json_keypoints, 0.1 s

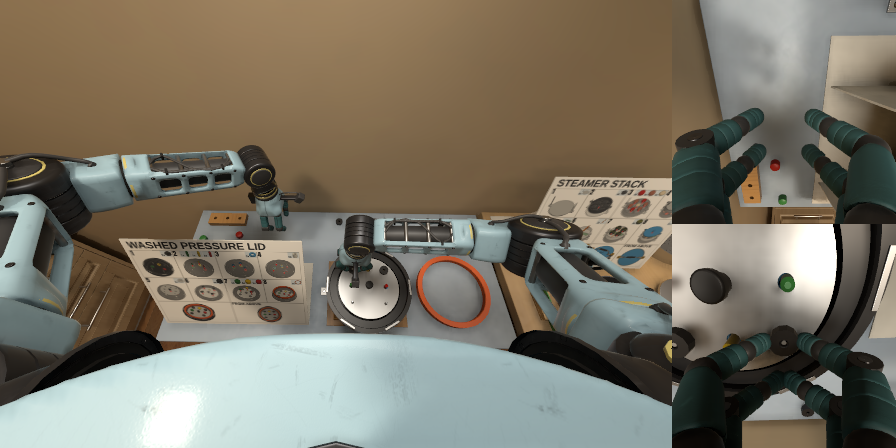R 351 -50 88, 8 0 -100, 4 100 1, 19, tips 19 -18 130, 19 18 131, -19 5 127, -19 -5 126. L 460 171 156, 0 0 -100, -100 3 0, 34, tips 18 25 131, 19 -25 131, -19 -25 131, -19 25 131. Base. Head 0 60. Camera 121 0 729, 49 0 -87, 0 -100 0
{"right": {"points": [341.2, -50.4, 207.7, 350.1, -69.9, 88.0, 351.8, -30.5, 88.2], "thumb": [18.7, -17.9, 129.9], "index": [18.6, 17.8, 130.6], "middle": [-18.6, 5.2, 126.5], "ring": [-18.6, -5.3, 126.4]}, "left": {"points": [459.5, 170.3, 276.3, 432.5, 171.4, 156.3, 486.6, 169.8, 156.3], "thumb": [18.3, 25.3, 130.9], "index": [18.6, -25.0, 131.2], "middle": [-18.6, -24.5, 130.8], "ring": [-18.6, 24.7, 130.9]}, "base": [0.0, 0.0, 0.000], "head": [-0.001, 1.052]}

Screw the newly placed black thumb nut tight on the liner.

{"right": {"points": [340.7, -53.1, 209.1, 341.5, -75.6, 89.4, 357.9, -37.4, 89.6], "thumb": [18.7, -19.9, 129.9], "index": [18.6, 19.8, 130.6], "middle": [-18.6, 7.2, 126.5], "ring": [-18.6, -7.3, 126.4]}, "left": {"points": [459.5, 170.2, 276.2, 432.6, 171.4, 156.2, 486.5, 169.8, 156.3], "thumb": [18.3, 26.0, 131.0], "index": [18.6, -24.9, 131.3], "middle": [-18.6, -24.2, 131.2], "ring": [-18.6, 24.5, 131.0]}}
